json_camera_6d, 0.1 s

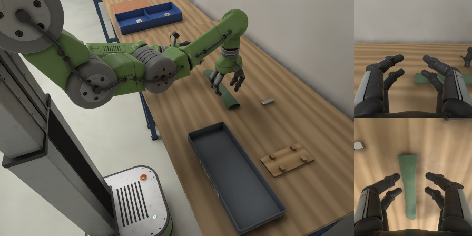R 190 -117 871, 7 68 73, -95 28 -16, 53, tips 19 -35 147, 18 34 147, -18 35 147, -18 -34 146. L 97 -281 973, 93 -10 35, 32 68 -66, 40, tips 18 28 147, 18 -28 147, -18 -28 147, -18 28 146. Base. Camera 1498, -8 -68 -73
{"right": {"position": [0.190, -0.117, 0.871], "rotation": [0.315, 0.682, -0.660, -0.946, 0.278, -0.164], "gripper": 0.053, "thumb": [0.019, -0.035, 0.147], "index": [0.018, 0.034, 0.147], "middle": [-0.018, 0.035, 0.147], "ring": [-0.018, -0.034, 0.146]}, "left": {"position": [0.097, -0.281, 0.973], "rotation": [0.169, -0.727, -0.666, 0.320, 0.680, -0.660], "gripper": 0.040, "thumb": [0.018, 0.028, 0.147], "index": [0.018, -0.028, 0.147], "middle": [-0.018, -0.028, 0.147], "ring": [-0.018, 0.028, 0.146]}, "base": [0.000, 0.000, 0.000]}

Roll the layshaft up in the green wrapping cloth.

{"right": {"position": [0.188, -0.131, 0.887], "rotation": [0.316, 0.683, -0.658, -0.946, 0.281, -0.162], "gripper": 0.054, "thumb": [0.019, -0.035, 0.147], "index": [0.018, 0.035, 0.147], "middle": [-0.018, 0.035, 0.147], "ring": [-0.018, -0.035, 0.146]}, "left": {"position": [0.097, -0.281, 0.973], "rotation": [0.169, -0.726, -0.666, 0.320, 0.680, -0.660], "gripper": 0.040, "thumb": [0.018, 0.028, 0.147], "index": [0.018, -0.028, 0.147], "middle": [-0.018, -0.027, 0.147], "ring": [-0.018, 0.028, 0.146]}, "base": [0.000, 0.000, 0.000]}
